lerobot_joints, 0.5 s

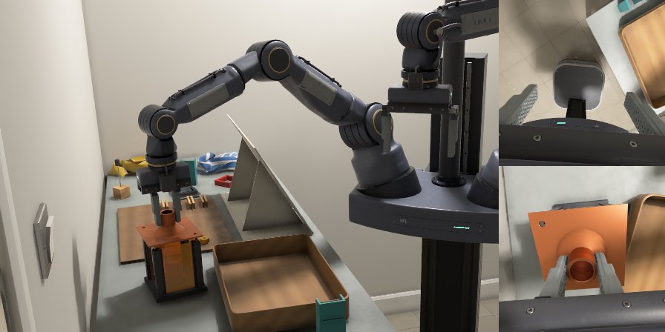R joints 25 43 -12 54 -9 73 -78, 525 -535 176, -1 0 -100, -73 68 0, 34. L joints -37 32 0 75 -16 86 39, 446 2 354, 0 0 -100, 0 -100 0, 110. Torso joints 593. Base. Camera 1642 215 700, -86 -41 -30, -42 91 -6
{"right_j1.pos": 25.0, "right_j2.pos": 42.8, "right_j3.pos": -12.1, "right_j4.pos": 54.1, "right_j5.pos": -9.3, "right_j6.pos": 72.8, "right_j7.pos": -78.3, "right_grip.pos": 31, "left_j1.pos": -36.7, "left_j2.pos": 31.6, "left_j3.pos": -0.3, "left_j4.pos": 74.8, "left_j5.pos": -15.9, "left_j6.pos": 85.9, "left_j7.pos": 39.3, "left_grip.pos": 100, "t1.pos": 593.1, "forward.pos": 0.0, "left.pos": 0.0, "turn_left.pos": 0.0}

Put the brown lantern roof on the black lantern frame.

{"right_j1.pos": 25.1, "right_j2.pos": 42.2, "right_j3.pos": -12.1, "right_j4.pos": 55.6, "right_j5.pos": -9.4, "right_j6.pos": 71.9, "right_j7.pos": -78.4, "right_grip.pos": 0, "left_j1.pos": -36.7, "left_j2.pos": 31.7, "left_j3.pos": -0.3, "left_j4.pos": 74.8, "left_j5.pos": -15.9, "left_j6.pos": 85.9, "left_j7.pos": 39.3, "left_grip.pos": 100, "t1.pos": 593.1, "forward.pos": 0.1, "left.pos": 0.1, "turn_left.pos": 0.0}
